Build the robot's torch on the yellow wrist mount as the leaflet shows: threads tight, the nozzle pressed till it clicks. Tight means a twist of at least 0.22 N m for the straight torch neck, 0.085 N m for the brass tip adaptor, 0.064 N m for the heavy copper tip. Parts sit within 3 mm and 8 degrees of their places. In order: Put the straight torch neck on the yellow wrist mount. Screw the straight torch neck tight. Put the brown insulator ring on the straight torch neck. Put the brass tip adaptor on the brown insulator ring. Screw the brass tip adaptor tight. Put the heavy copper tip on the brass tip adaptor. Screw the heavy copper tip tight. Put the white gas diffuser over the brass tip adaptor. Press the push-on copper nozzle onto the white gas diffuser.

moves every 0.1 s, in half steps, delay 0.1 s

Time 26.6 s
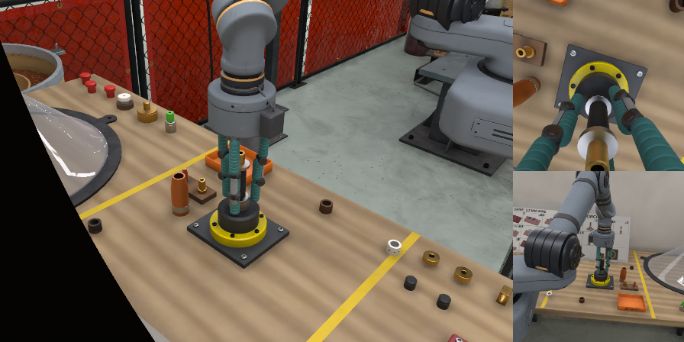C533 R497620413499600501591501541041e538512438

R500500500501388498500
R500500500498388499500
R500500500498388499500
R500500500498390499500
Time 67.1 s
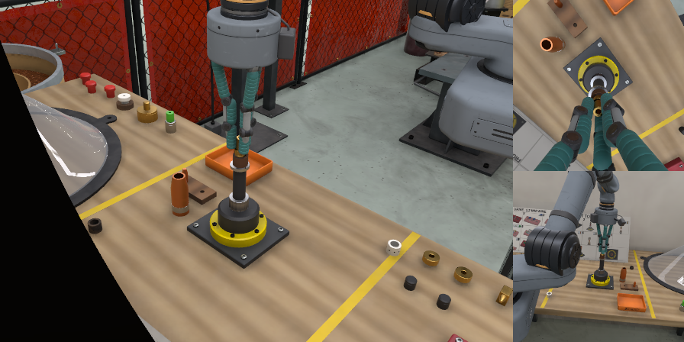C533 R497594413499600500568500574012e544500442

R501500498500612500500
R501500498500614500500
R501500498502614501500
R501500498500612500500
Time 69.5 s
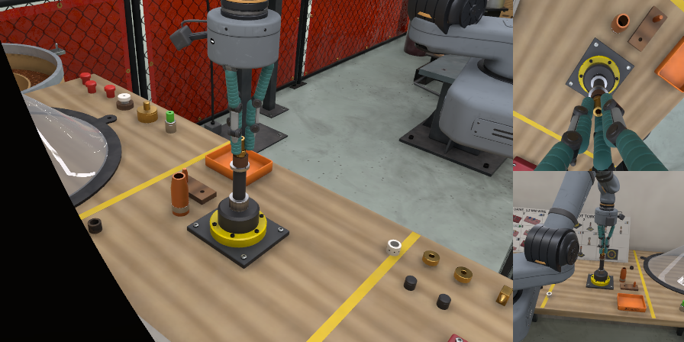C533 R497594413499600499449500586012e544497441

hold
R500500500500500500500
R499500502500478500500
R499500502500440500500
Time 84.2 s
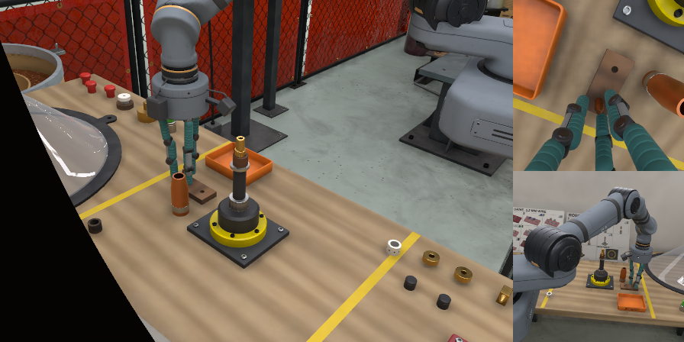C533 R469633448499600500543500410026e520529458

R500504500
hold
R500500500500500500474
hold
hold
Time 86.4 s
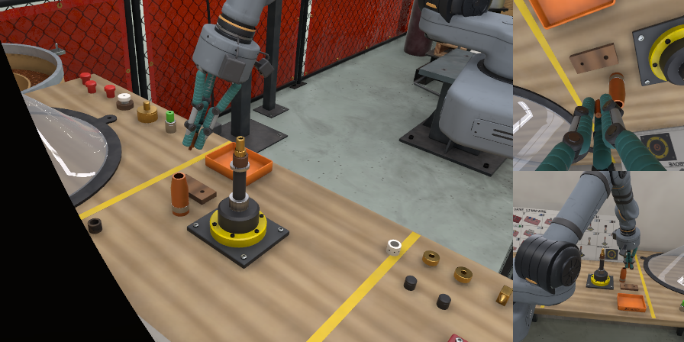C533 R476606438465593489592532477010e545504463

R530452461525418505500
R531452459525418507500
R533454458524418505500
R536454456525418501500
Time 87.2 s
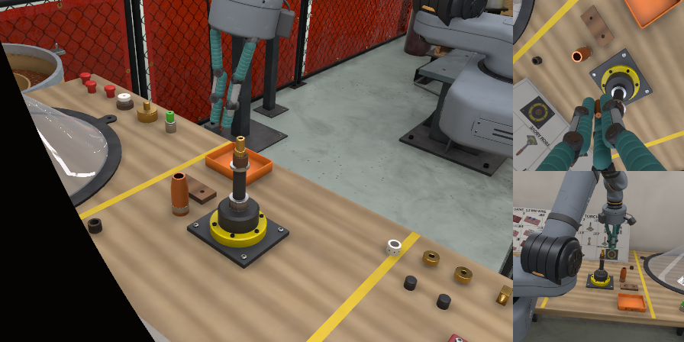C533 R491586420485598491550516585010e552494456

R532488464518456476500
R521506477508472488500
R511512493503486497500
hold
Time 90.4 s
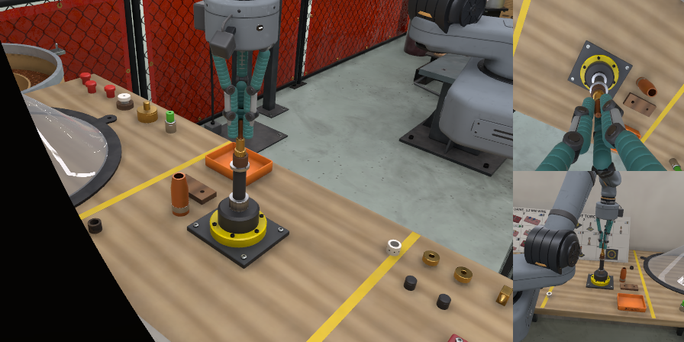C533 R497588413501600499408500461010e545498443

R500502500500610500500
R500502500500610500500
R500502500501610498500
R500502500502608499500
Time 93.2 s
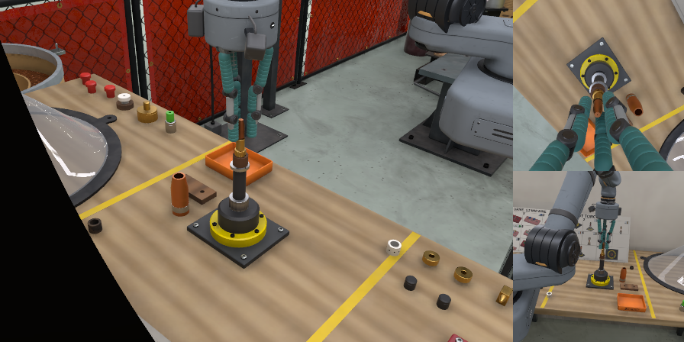C533 R497588413501600501452501412019e545498442

R500500500498394499500e501506504
R499500502500394500500
R499500502500396500500
R500500500498396499500
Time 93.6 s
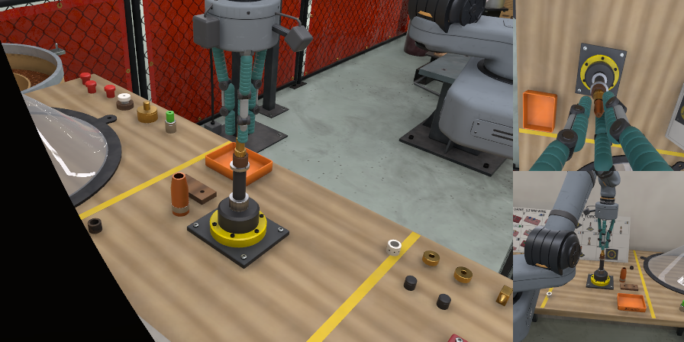C533 R497588413500600501529501404019e545499443

R500500500498394499500
R500500500500394500500
R500500500500394500500
R500500500500394500500
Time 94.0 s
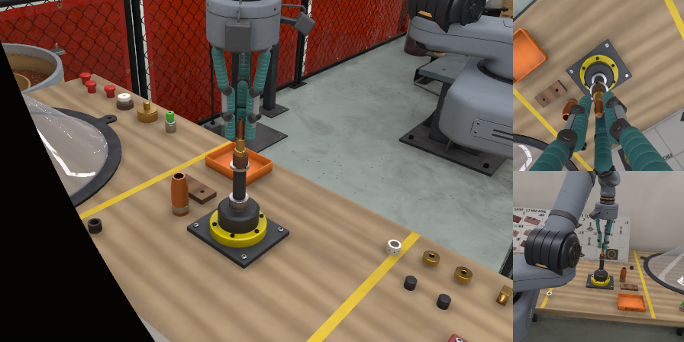C533 R497588413499600501588501452019e545498443

R500500500500394500500
R500500500500394500500
R500500500500394500500
R500500500500394500500
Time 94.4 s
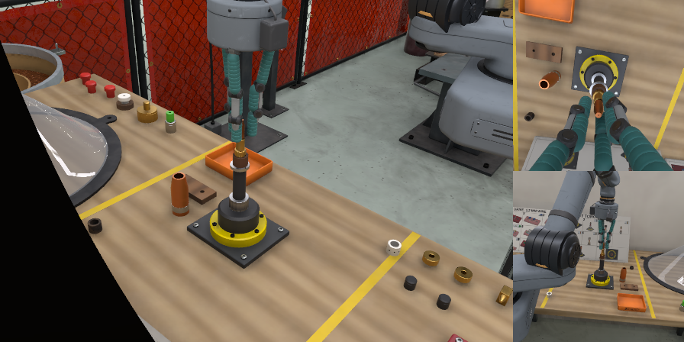C533 R497588413499600500596501529019e546498443

R500500500500394500500
R500500500500396500500
R500500500501396498500
R500500500501394498500
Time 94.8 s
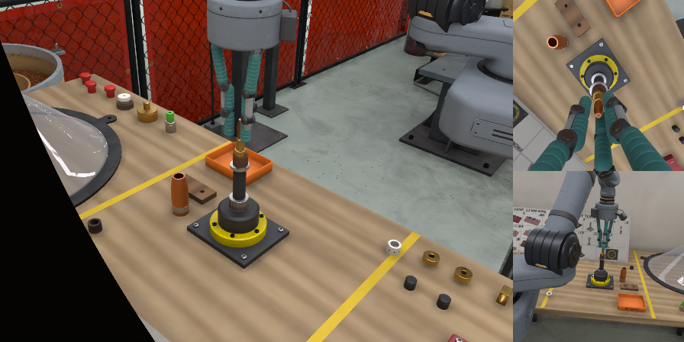C533 R497588413499600500548501588019e546498443

R498500499498416499500
R500500500498460499500
R500500500500490500500
hold
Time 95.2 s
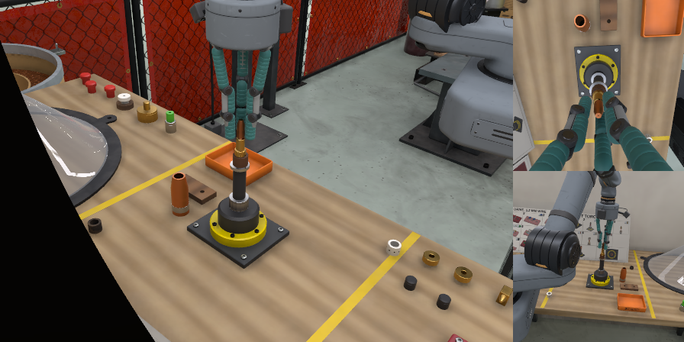C533 R497588413500600499502501600019e545498444

R501502498500500500481
R500500500
hold
hold
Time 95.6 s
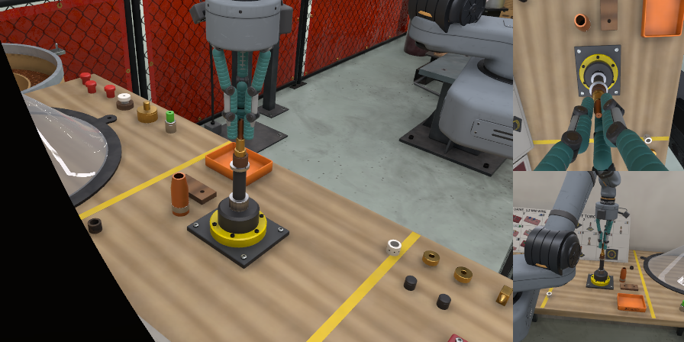C533 R497588413500600499502501600011e545498443

hold
hold
R500500500500526500500
R500500500502570501500
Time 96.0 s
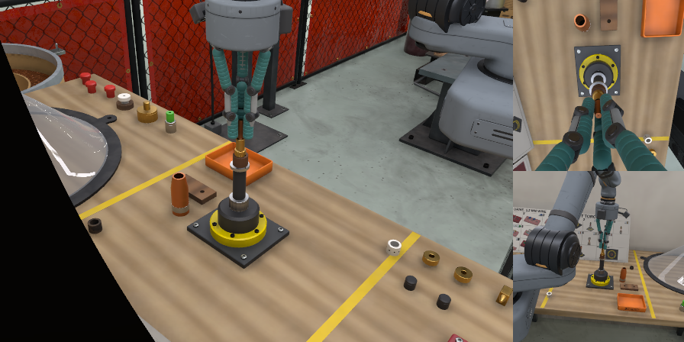C533 R497588413500600499504501600010e545498443

R500500500502602501500e501506502
R500500500502610501500
R500500500500612500500
R500500500500614500500
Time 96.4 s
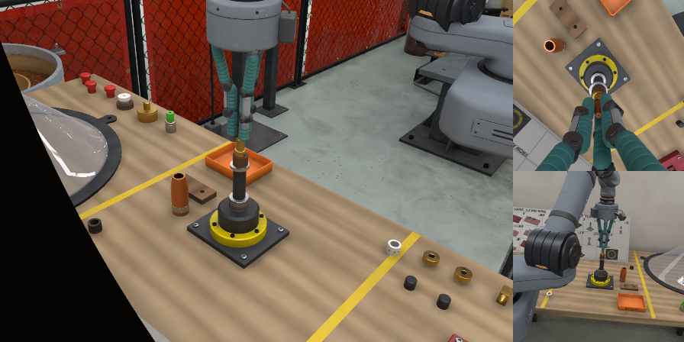C533 R497588413499600500569500572010e545499443

R500500500502614501500
R500500500502612501500
R500500500500612500500
R500500500500612500500
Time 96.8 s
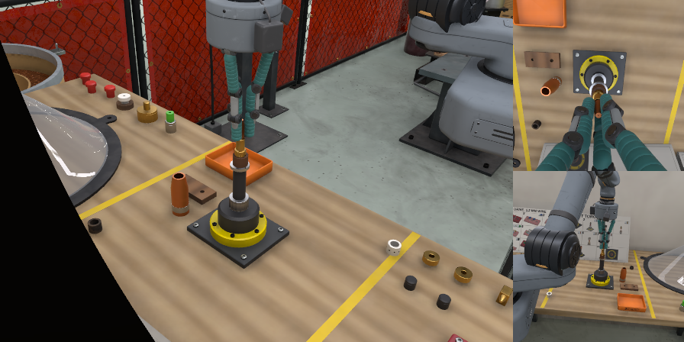C533 R497588413500600501600501496010e545499443

R500500500502612501500
R500500500502612501500
R500500500502614501500
R500500500500614500500
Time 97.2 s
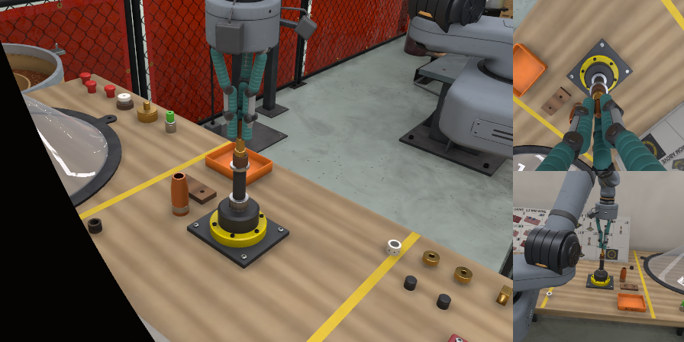C533 R497588413500600501564501423010e545499442

R500500500500612500500
R500500500502612501500
R500500500502612501500
R500500500502612501500e499504502
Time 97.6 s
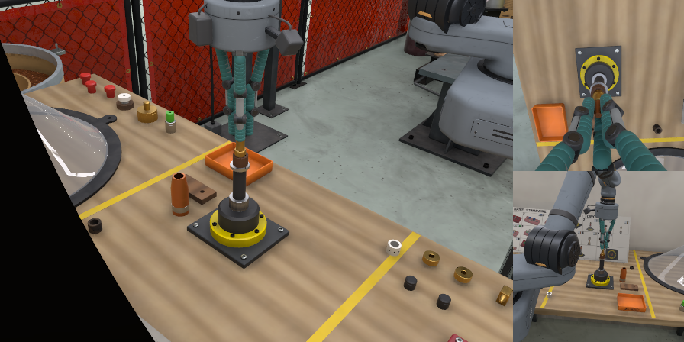C533 R497588413501600501486501401010e545499442

R500500500502612501500
R500500500500614500500
R500500500500614500500
R500500500502612501500
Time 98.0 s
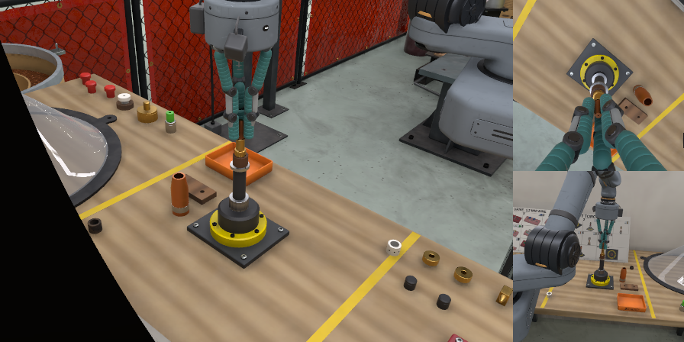C533 R497588413501600500417500444010e545499443

R500500500502612501500
R500500500500612500500
R500500500500614500500
R500500500502614501500
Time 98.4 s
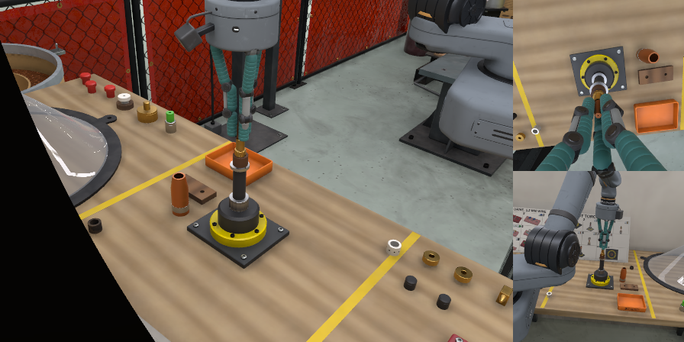C533 R497588413500600499403501524010e545498443

R500500500502612499500
R500500500501612498500e499504504
R500500500500588500500
R500500500500544500500
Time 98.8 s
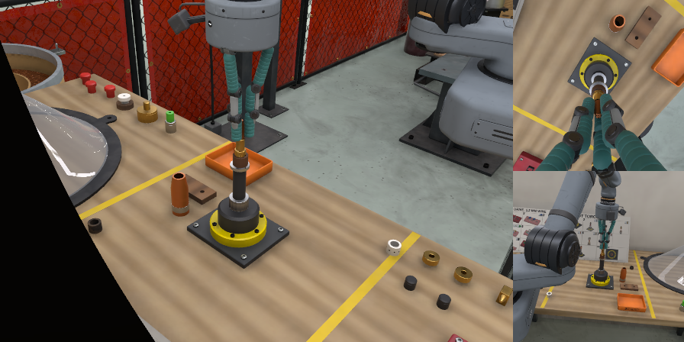C533 R497588413500600499451501587010e545498443

hold
hold
R500500500500500500514
R500500500500500500509
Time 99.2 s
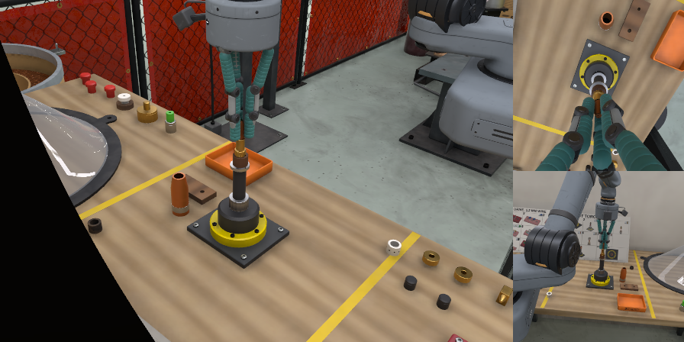C533 R497588413500600499461501592010e545498443

hold
hold
R500500500500492500500
R500500500500452500500
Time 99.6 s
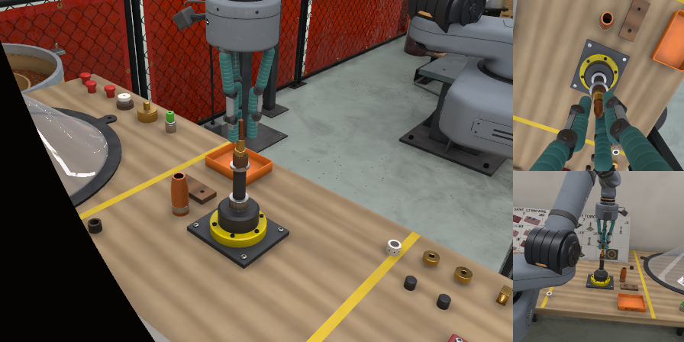C533 R497588413500600499460501592019e545498443

R500500500500412500500
R500500500500392500500
R500500500498388499500
R500500500498386499500
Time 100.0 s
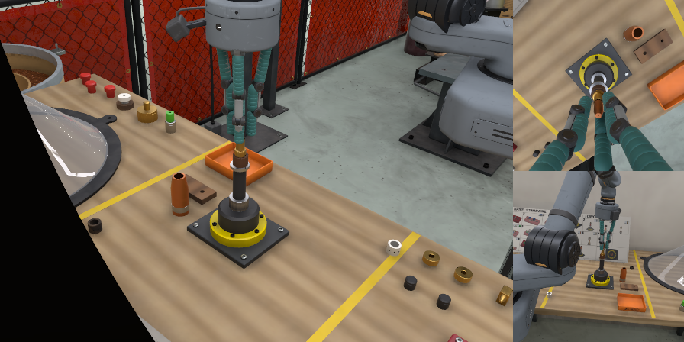C533 R497588413500600500413500550019e545498443

R500500500498388499500
R500500500500388500500
R500500500500388500500
R500500500498386499500
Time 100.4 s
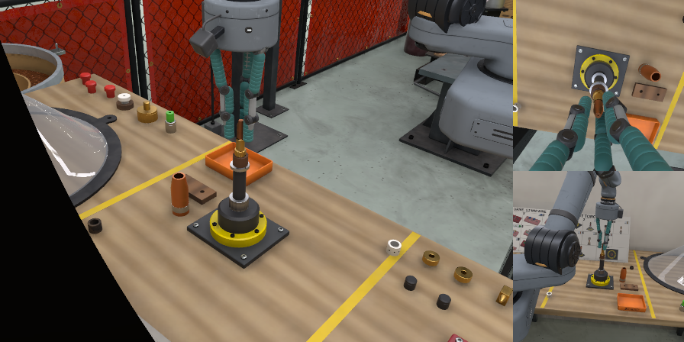C533 R497588413501600500405501469019e545498443

R500500500498388499500
R500500500500388500500
R500500500500388500500
R500500500498388499500
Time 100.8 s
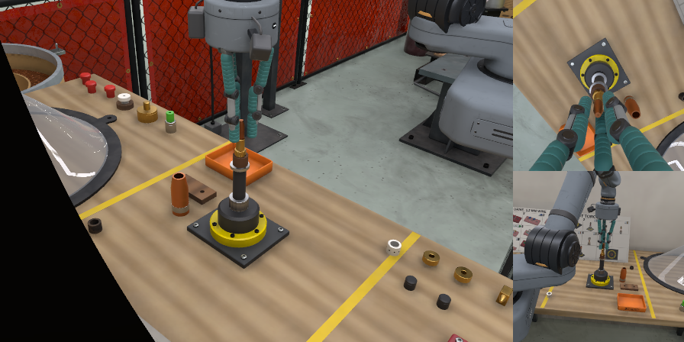C533 R497588413501600501459501409019e545498442

R500500500498388499500
R500500500500386500500
R500500500500386500500
R500500500500388500500
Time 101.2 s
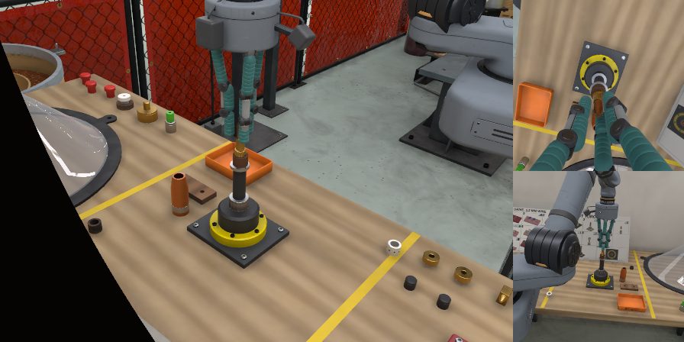C533 R497588413500600501541501409019e545498442

R499500502500388500500
R499500502500388500500
R500500500499388498500
R501500498499388498500
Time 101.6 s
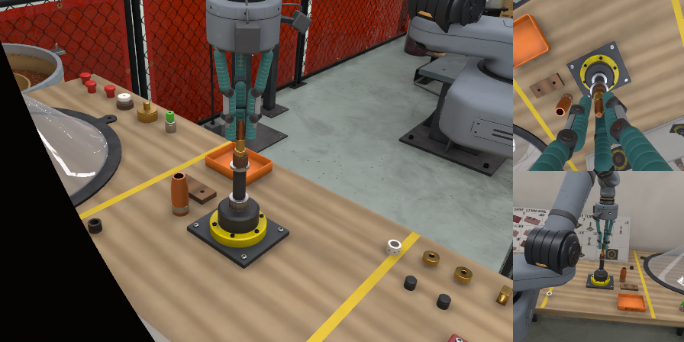C533 R497588413499600501595501469019e545498443

R500500500500388500500
R500500500499388502500e501506504
R500500500500388500500
R500500500500388500500
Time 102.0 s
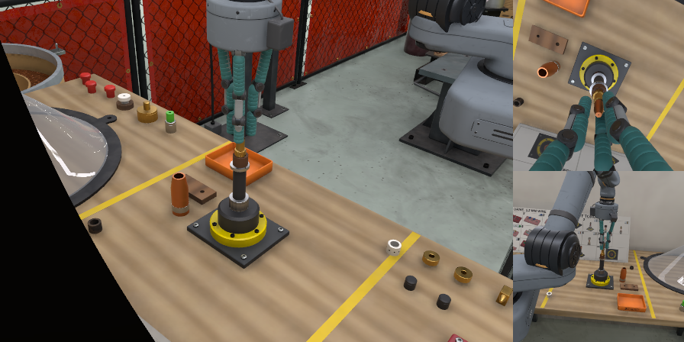C533 R497588413499600500587501549019e546498443

R498500499498386499500
R500500500498386499500
R500500500500396500500
R500500500500434500500
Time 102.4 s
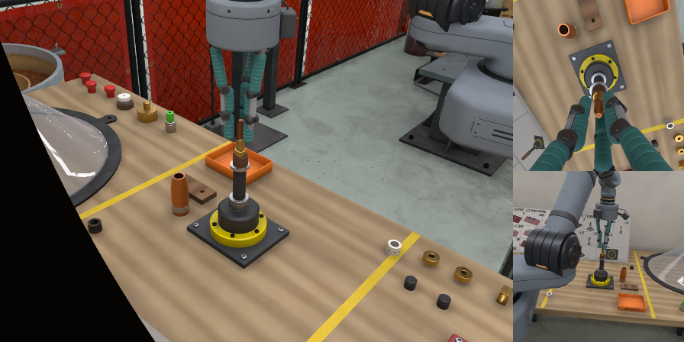C533 R497588413499600499522501598019e545499444

hold
hold
R500500500500500500481
hold
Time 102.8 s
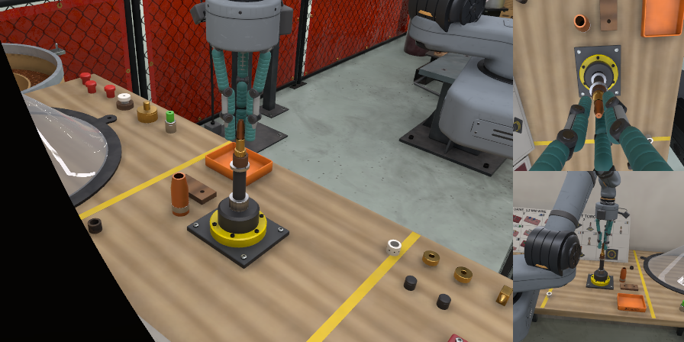C533 R497588413500600499503501600019e545499444

hold
hold
hold
hold
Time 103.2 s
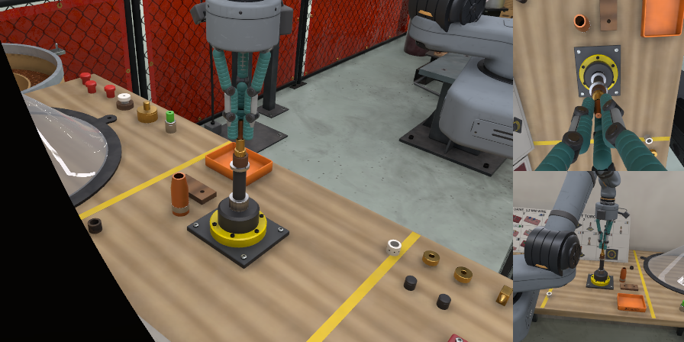C533 R497588413500600499502501600010e545499444

R500500500500508500500
R500500500500548500500
R500500500500588500500
R500500500500608500500
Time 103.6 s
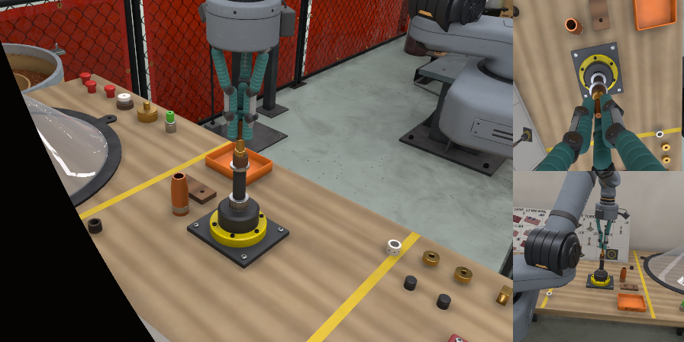C533 R497588413499600499526501597010e545499444

R500500500502612501500
R500500500502612501500
R500500500500612500500
R500500500500614500500
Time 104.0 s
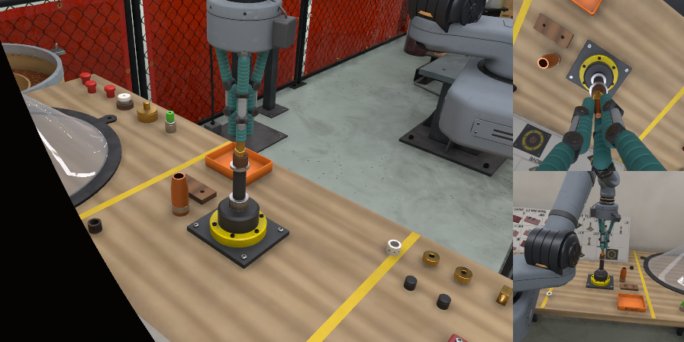C533 R497588413499600500589501546010e546498443

R500500500502614501500e500506500
R500500500502612501500
R500500500500612500500
R500500500500614500500
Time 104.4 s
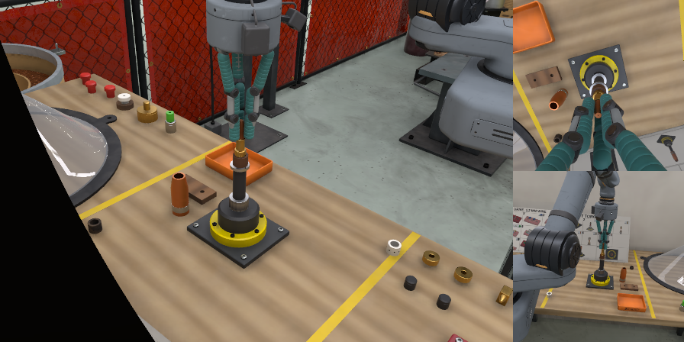C533 R497588413499600501594501465010e545499443

R500500500500612500500
R500500500500612500500
R500500500500612500500
R500500500502614501500
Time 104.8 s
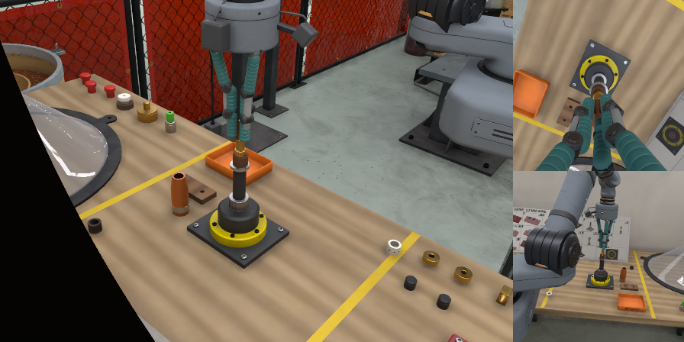C533 R497588413500600500537500407010e545499443

R500500500502614501500
R500500500502612501500
R500500500500612500500
R500500500500612500500
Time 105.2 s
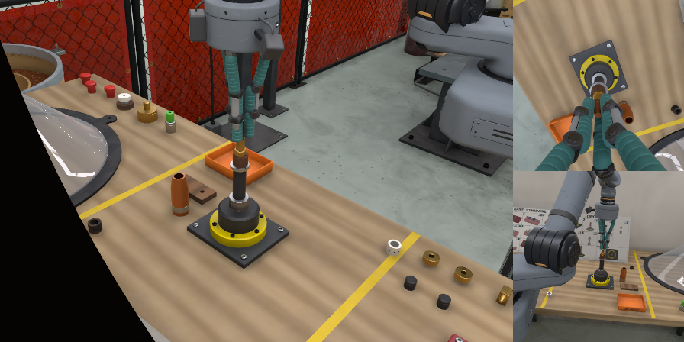C533 R497589413501600500456500410010e545499442

R500500500502612501500
R500500500502612499500e499506502
R500500500501614498500
R500500500500614500500
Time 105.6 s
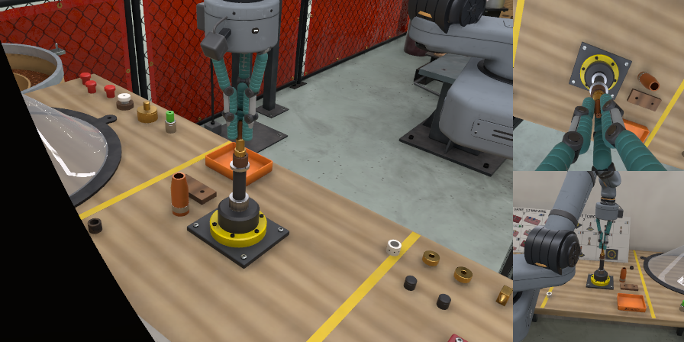C533 R497589413501600500404501473010e545499443

R500500500502612501500
R500500500502612501500
R500500500500612500500
R500500500500612500500
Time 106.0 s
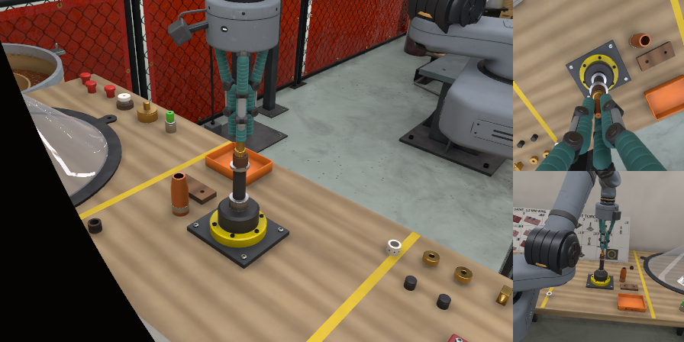C533 R497589413500600499415500553010e545498443

R500500500501606498515
R500498500500568500509
hold
R500500500
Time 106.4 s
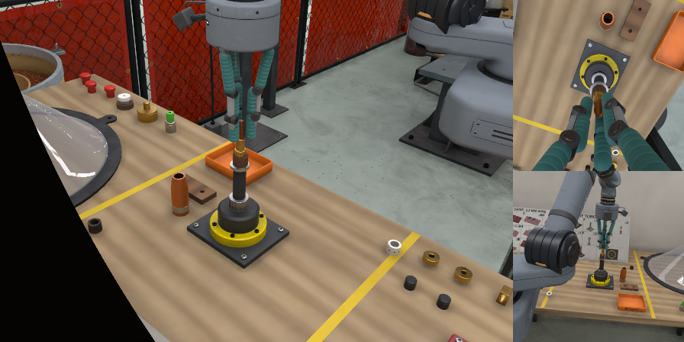C533 R497588413499600499462501592019e545498443

R500502500501492498500
R498500499501458498500
R500500500500422500500
R502500501500406500500
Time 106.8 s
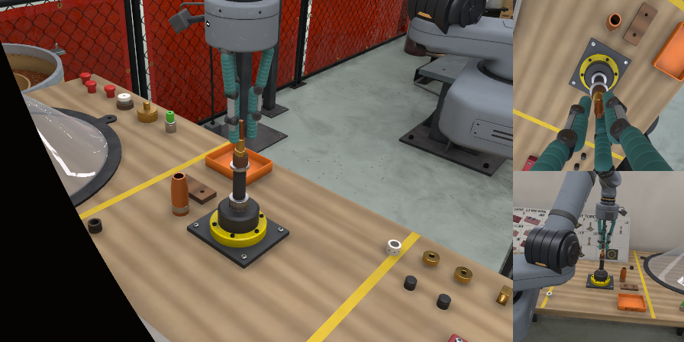C533 R497588413500600499443501582019e545498443

R502500501500402500500
R500500500498402499500
R498500499498402499500
R500500500498402499500
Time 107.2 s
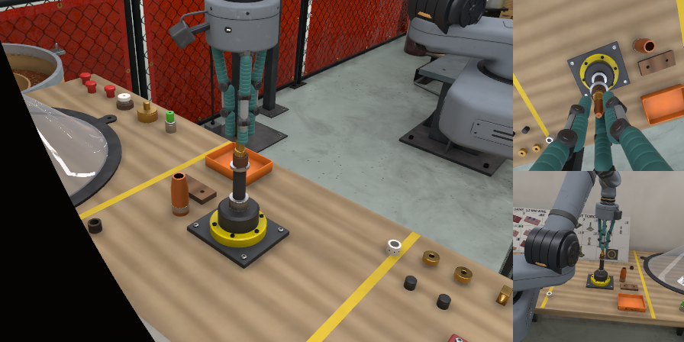C533 R497589413501600499403501524019e545498443

R500500500500402500500
R500500500500402500500
R500500500498402499500
R500500500498402499500
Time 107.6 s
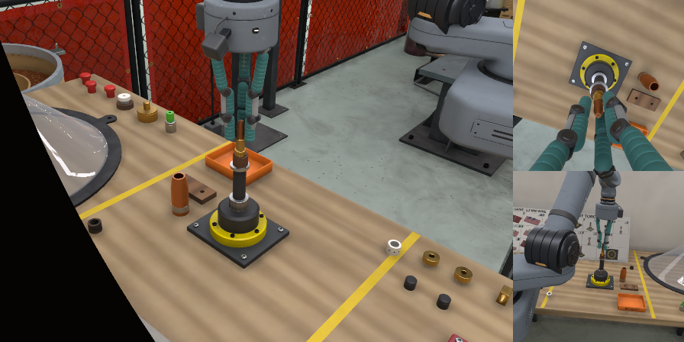C533 R497588413501600500412501453019e545498442

R500500500498408499500
R500500500500442500500
hold
R500500500500498500500
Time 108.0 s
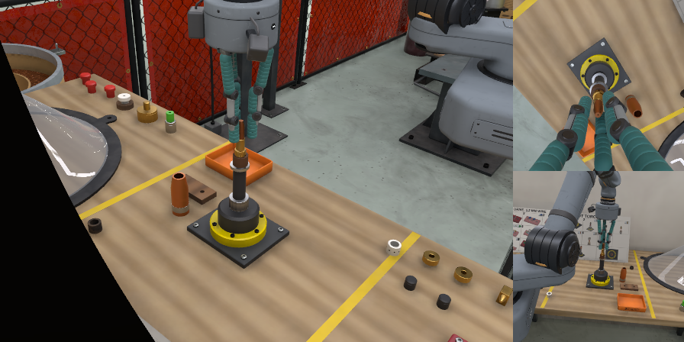C533 R497588413501600501447501415019e545498442

R500500500500500500480
hold
hold
hold
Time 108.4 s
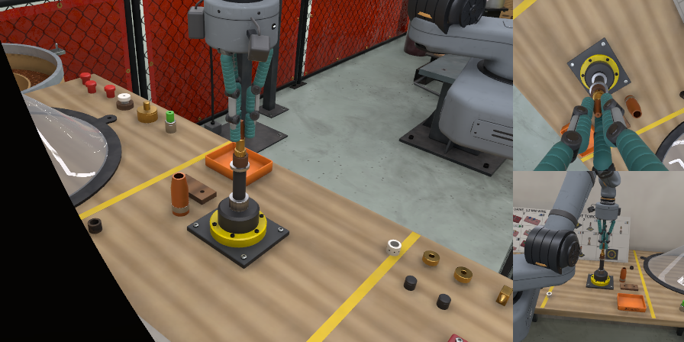C533 R497588413501600501448501415011e545498442

hold
hold
hold
hold
R500500500500536500500
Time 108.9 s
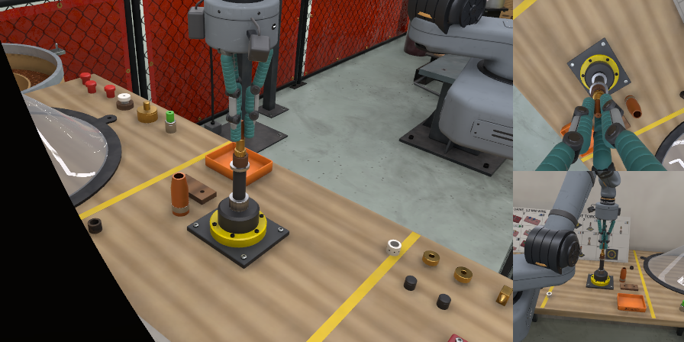C533 R497588413501600501448501415010e545498442

R500500500500570500500e498506506
R500500500500584500500
R500500500500584500500
R500500500500584500500
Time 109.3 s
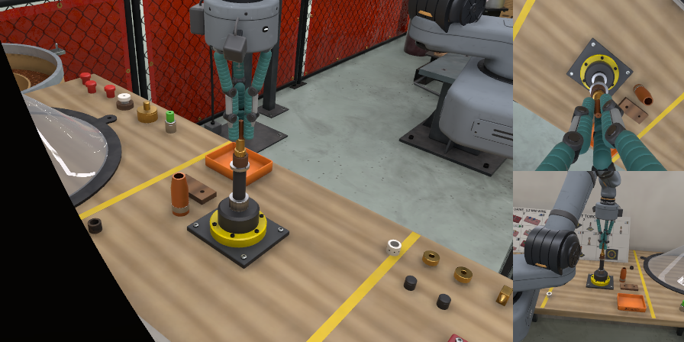C533 R497588413501600500418501443010e545499443

R500500500502584501500
R500500500502584501500
R500500500500586500500
R500500500500586500500
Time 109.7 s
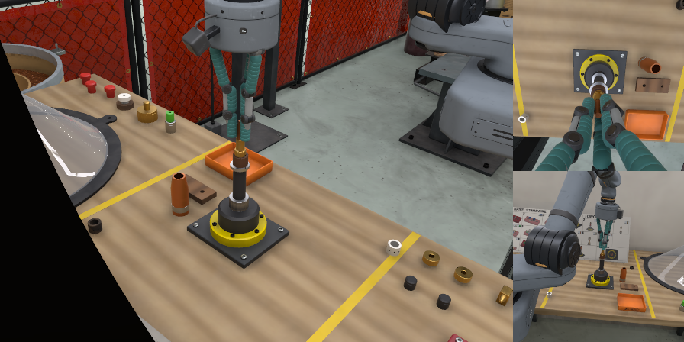C533 R497589413500600500400500502010e545499443

R500500500500584500500
R500500500502584501500
R500500500501580498500
R500500500501550498500
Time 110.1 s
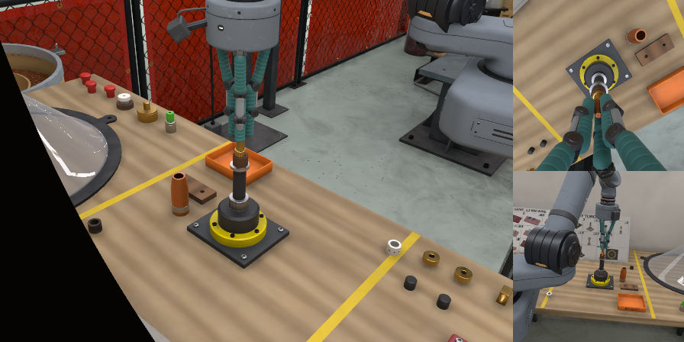C533 R497589413500600499420500560010e545498443

R500500500500518500500
hold
hold
R500500500500514500500
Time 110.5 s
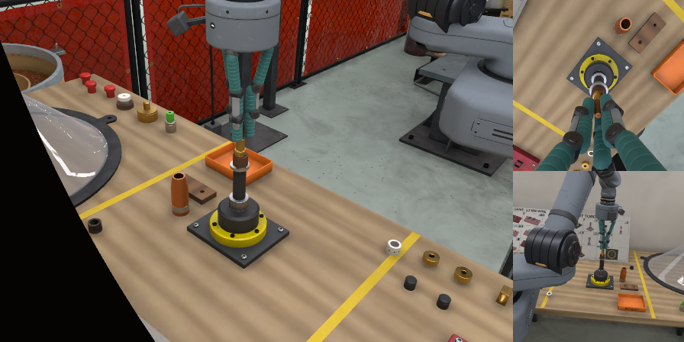C533 R497589413500600499436501576010e545498443

R500500500500526500500
R500500500500532500500
R500500500500532500500
R500500500500524500500
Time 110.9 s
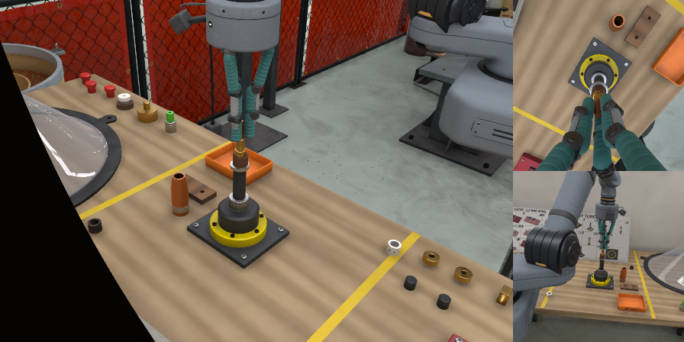C533 R497589413500600499448501585010e545498443

R500500500500514500500
R500500500500510500500
R500500500500512500500
R500500500500512500500
